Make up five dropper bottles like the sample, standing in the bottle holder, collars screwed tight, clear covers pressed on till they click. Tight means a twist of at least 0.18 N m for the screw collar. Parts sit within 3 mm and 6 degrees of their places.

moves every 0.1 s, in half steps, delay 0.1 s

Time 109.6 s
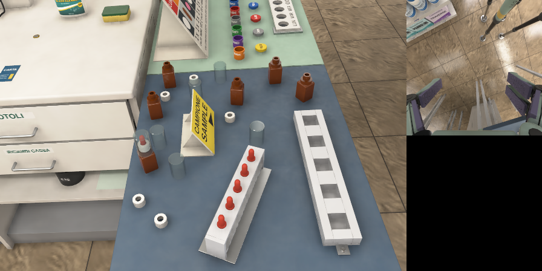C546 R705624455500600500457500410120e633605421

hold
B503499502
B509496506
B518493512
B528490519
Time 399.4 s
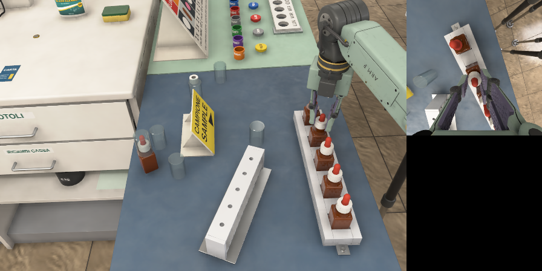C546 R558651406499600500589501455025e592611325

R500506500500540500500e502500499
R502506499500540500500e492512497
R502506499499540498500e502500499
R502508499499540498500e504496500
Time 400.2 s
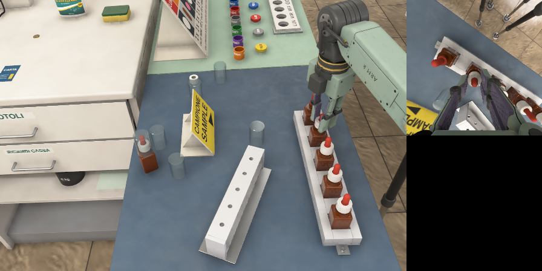C546 R557651406499600500549501413025e592610325

R500506500500540500500e502500499
R502506499500540500500e504496498
R502506499500540500500e493512499
R500506500500540500500e497506499
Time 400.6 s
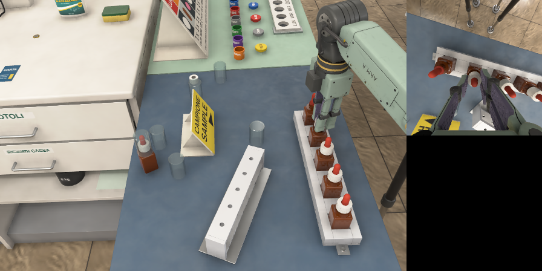C546 R557651406499600500522501402025e592610325

R500506500500540500500e504494500
R502506499500540500500e497504499
R502506499500540500500e496512500
R502506499499540498500e505498502
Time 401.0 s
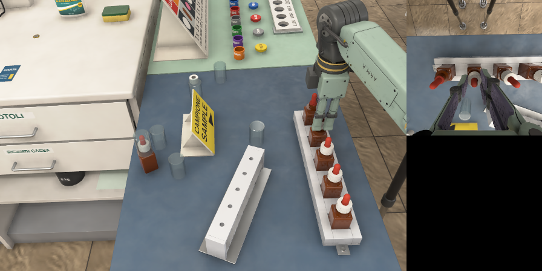C546 R557651406499600501496500400025e592611325

R500504500499540498500e500498500
R500504500500540500500e490510498
R502504499500540500500e502500499
R502504499500538500500e507496501
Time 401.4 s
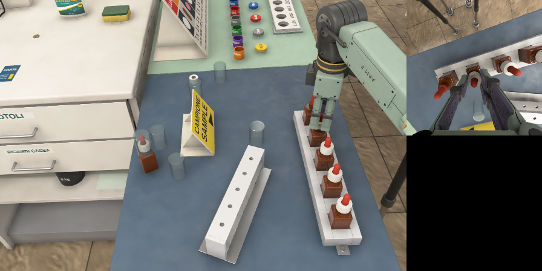C546 R557651407500600501463501407025e591612325

R502504499500540500500e494510501
R502504499500540500500e481524498
R502504499500540500500e478528500
R502504499499540498500e479528502
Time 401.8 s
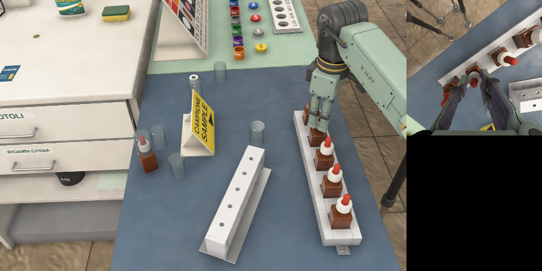C546 R557651406499600501438500421025e590613325

R502506499499538498500
R500506500500536500500
R501506502500524500500
hold
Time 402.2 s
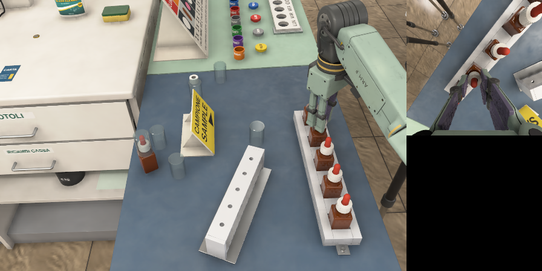C546 R557651406500600501421500439025e585619325

hold
R502504499499500498513
hold
hold
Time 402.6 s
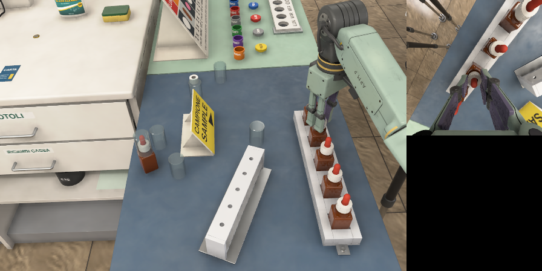C546 R558651407500600500416500445026e584620326

hold
R500500500
R499502498
R501504497500496500500
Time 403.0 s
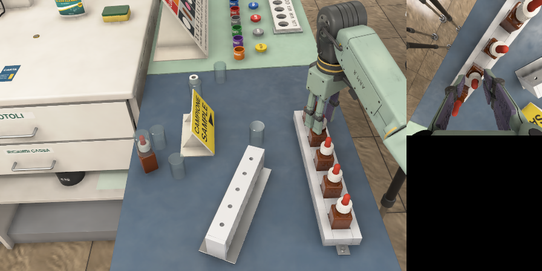C546 R558652407500600500416500445038e584620325

R501504497500478500500
R500500500500454500500e529468495
R500498500500428500500e544446499
R500500500500408500500e552436501
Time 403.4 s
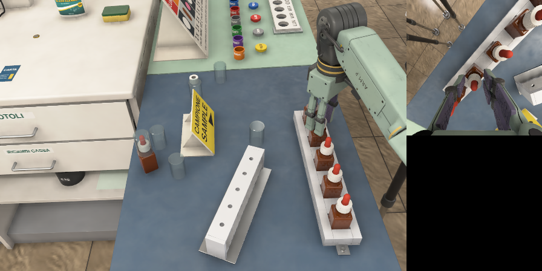C546 R558652406500600500427500431038e588617325

R500500500500400500500e555434507
R500500500501400502500e554434511
R500500500501398502500e535462507
R500500500500400500500e506496499
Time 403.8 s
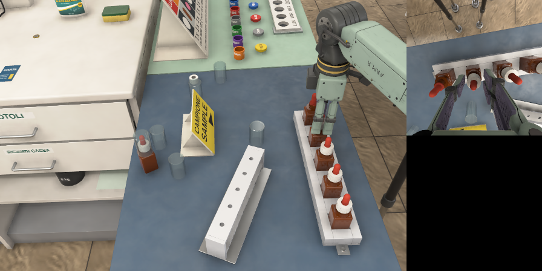C546 R558652406500600500491500400038e599603327

R500500500502400499500e499506498
R500500500500400500500e504496500
R500500500500398500500e502498499
R500500500500400500500e497502499
